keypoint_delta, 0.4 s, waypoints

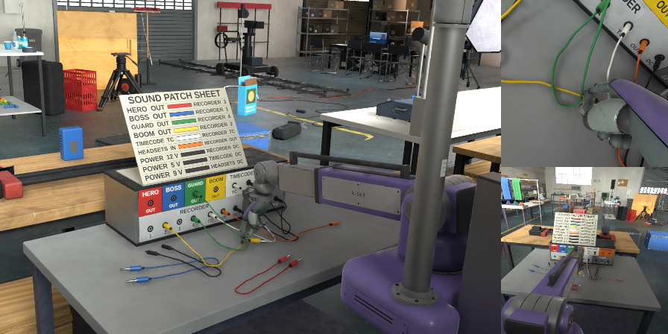R 50 718 1634, 26 90 -34, -54 43 72, 0, tips 33 78 94, 29 110 115, 5 29 74, -8 26 68, -19 29 64. Base. Camera 751, 1 28 96, 100 -4 0

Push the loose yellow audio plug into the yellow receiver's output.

R524501478501500500502500500t501500501i500500500m500500500r500500500l501500500 B501500500
